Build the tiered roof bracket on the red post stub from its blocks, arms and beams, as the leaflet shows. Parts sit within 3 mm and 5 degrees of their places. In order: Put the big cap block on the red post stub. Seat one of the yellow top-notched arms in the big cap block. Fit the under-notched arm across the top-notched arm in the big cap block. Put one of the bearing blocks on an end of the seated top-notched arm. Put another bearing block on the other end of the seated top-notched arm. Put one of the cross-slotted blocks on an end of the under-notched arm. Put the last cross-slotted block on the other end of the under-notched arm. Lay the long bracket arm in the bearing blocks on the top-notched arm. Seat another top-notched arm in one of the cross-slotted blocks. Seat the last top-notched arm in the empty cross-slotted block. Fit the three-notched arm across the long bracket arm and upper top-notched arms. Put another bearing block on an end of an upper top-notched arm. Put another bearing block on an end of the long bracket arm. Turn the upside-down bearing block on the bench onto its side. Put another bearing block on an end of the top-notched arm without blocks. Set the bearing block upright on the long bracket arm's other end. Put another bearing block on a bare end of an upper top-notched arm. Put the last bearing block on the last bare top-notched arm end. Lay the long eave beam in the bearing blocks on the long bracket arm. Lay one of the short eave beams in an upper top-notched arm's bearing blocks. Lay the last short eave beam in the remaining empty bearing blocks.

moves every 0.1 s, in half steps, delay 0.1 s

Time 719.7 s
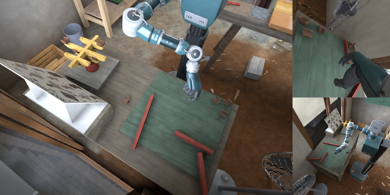C562 R562686353478597488549501413050t515514625i524579625m506580626r490540566l478539559e493618413

R632504501514450480500
R631506498515450482500e541550481
R623510497516454485500e547592490
R597518498514464486500e543604499
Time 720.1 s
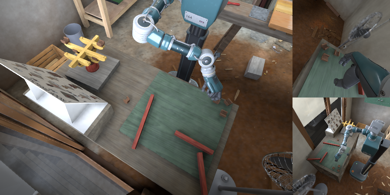C562 R590687353494600494577501436050t515514625i524579625m507580625r490540566l478539559e507628406

R567526498510474491500e533590508
R536538501506486496500e514566514
R516544504
R502532505
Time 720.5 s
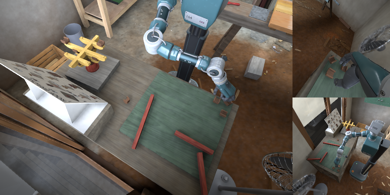C562 R602694352500600500586500449050t515514625i524579625m507580625r490540566l478539559e515640406

hold
hold
R506502502
hold
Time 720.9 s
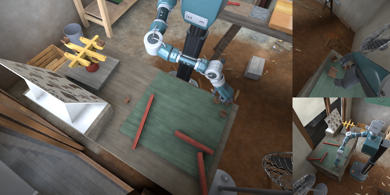C562 R602695352500600500586500449050t515514625i524579625m507580625r490540566l478539559e514641407

hold
hold
R507524505t500502500i500499500e492532514
R509546505t500506499i500497500m500498500r500500499l501500499e498556523
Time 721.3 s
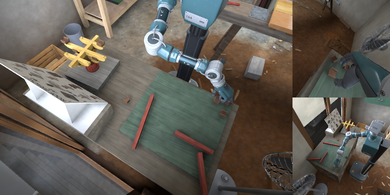C562 R602697352500600500586500449050t515514625i524579625m507580625r490540566l478539559e515643407

R509556505t500502500i500498500r500500501l501500500e500552522
R506550502499500502500t500503500r500500501e496534518
R503530503t500499500m500499500r500500501l500500501
R505512504
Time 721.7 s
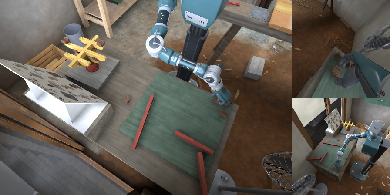C562 R603706352500600500586500449045t515518624i524577625m507578625r490540566l479539559e517651410

hold
hold
R503502503t500503500i500497500m500498500
Rt500508500i500492500m500492500
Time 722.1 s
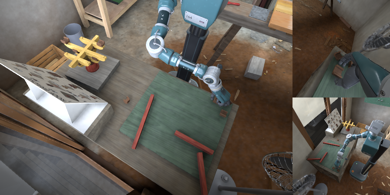C562 R603706352500600500586500449045t515517624i524577625m507577625r490540566l479539560e517651410

Rt500512500i500488500m500489500
Rt500504500i500496500m500495500
Rt500504499i499499499r500500499l500500499
Rt501509498i499498499m499498499r500500497l500500497
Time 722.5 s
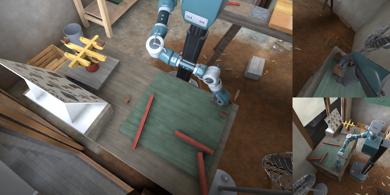C562 R603706352500600500586500449032t515523625i524569626m507570625r490540566l479539560e517651410

R505498504t501512497i499495499m499496498l501500497
R505474504t501510498r500500497
R502450505t500510498i500493499m500494499r500500497l501501498
R486448508501502503500m500494499l501500498
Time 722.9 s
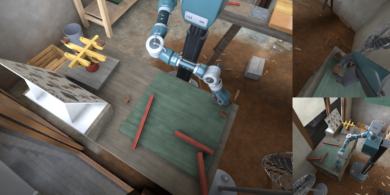C562 R603702352500600499586500449030t515525624i523570625m506570625r490540563l479539557e516648409

R468458511501506503500r500500497l500500498
R433458518502514501500m500495498r500500497l500500498
R403454525502520501500
R384452531500524500500t501511497r500501497l500501498e381478560
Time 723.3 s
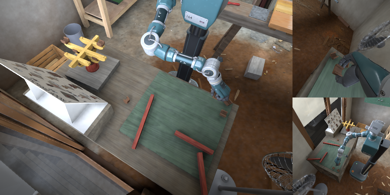C562 R589690355500600500580500441030t515525624i524569625m506570625r490540559l479540554e502644413

R380452534501524503500e384474569
R382454535501524503500e391474579
R384454535502524501500t501511498r500501499l500501498e399474586
R381458536504524501500e405474594
